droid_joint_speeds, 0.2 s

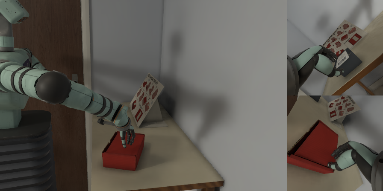R joints 73 77 -94 102 102 -27 -2, 481 -271 117, 0 1 -100, 71 70 0, 20, tips 13 23 104, 18 56 105, 3 56 105. L joints -23 91 -26 118 -62 -38 159, 362 427 105, 57 -8 -82, -81 10 -57, 34, tips 13 -16 104, 18 -63 105, 3 -62 105. Torso joints 331. Base. Camera 244 -1177 610, 31 91 -28, 95 -31 3

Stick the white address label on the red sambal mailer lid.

[0.00, -0.01, 0.00, -0.01, 0.00, 0.00, 0.00, 0.75, 0.000, 0.000, 0.000, 0.000, 0.000, 0.000, 0.000, 0.000, 0.000, 0.50, -0.40, -0.25, -0.31, -0.04, 0.37, -0.38, 0.58, 0.000, 0.000, 0.000, 0.000, 0.000, 0.000, 0.000, 0.000, 0.000, 0.000, 0.000, 0.000, 0.00]
